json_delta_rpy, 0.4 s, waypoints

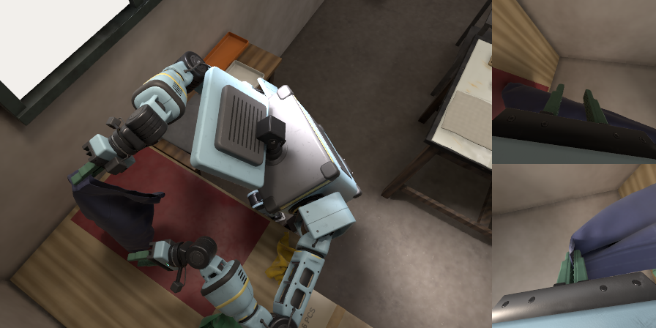R 629 -8 633, 92 16 -35, -34 -6 -94, 3. L 613 145 355, 88 -33 -34, 25 -28 93, 38. Base. Camera 390 433 1364, -17 -40 -90, -92 39 0

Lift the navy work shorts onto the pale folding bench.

{"right": {"position": {"x": 9.8, "y": -8.5, "z": -1.1}, "rotation": {"roll": -0.3, "pitch": -0.6, "yaw": -6.3}, "grip": 0.00}, "left": {"position": {"x": -37.0, "y": 6.5, "z": -1.4}, "rotation": {"roll": -4.7, "pitch": 0.1, "yaw": -2.7}, "grip": 0.55}, "base": {"forward": -0.1, "left": -0.1, "turn_left": 0.0}}
